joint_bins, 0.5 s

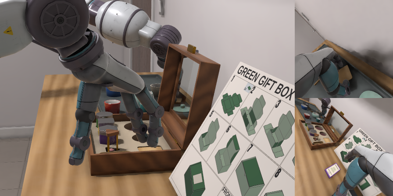R joints 95 88 -49 99 105 -69 -22, 648 -565 166, 0 0 -100, 85 53 0, 119, tips 21 -14 152, 30 130 154, 6 130 154. L joints 134 24 -119 67 75 -86 113, 950 256 19, 0 0 -100, -34 -94 0, 34, tips 24 -20 140, 23 -96 141, 9 -54 93. Torso joints 359. Base. Camera 582 -1235 423, 17 95 -26, 98 -17 1

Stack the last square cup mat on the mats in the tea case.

127 127 127 128 127 129 128 255 128 128 128 128 128 128 128 128 128 125 126 125 125 129 132 129 66 128 127 129 128 129 128 128 128 128 130 128 128 128
